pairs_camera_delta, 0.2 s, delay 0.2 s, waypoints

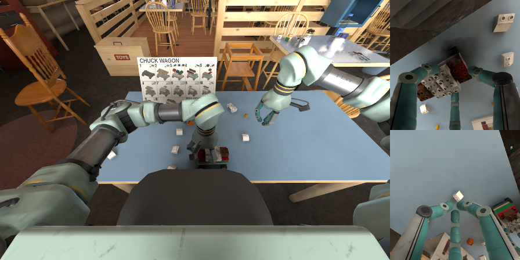R 297 -42 560, 1 62 79, -90 34 -26, 9, tips 0 -12 146, 11 6 147, -11 6 147. L 40 91 541, 4 62 78, -100 5 1, 64, tips 0 37 146, 36 -21 147, -36 -21 147. Base. Head 0 52. Camera 1285, 0 -62 -79

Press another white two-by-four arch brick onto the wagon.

R: position x=-1 y=+0 z=+0 rotation rx=-0.1 ry=-0.5 rz=+0.0 grip=+1 thumb thumb_x=+0 thumb_y=+0 thumb_z=+0 index index_x=+0 index_y=+0 index_z=+0 middle middle_x=+0 middle_y=+0 middle_z=+0 | L: position x=-1 y=+4 z=+5 rotation rx=+0.0 ry=+0.3 rz=+0.4 grip=-16 thumb thumb_x=+0 thumb_y=+0 thumb_z=+0 index index_x=-46 index_y=+5 index_z=-19 middle middle_x=+46 middle_y=+6 middle_z=-19 | base forward=+0 left=+0 turn_left=+0.0 | head pan=+0.1 tilt=+0.0
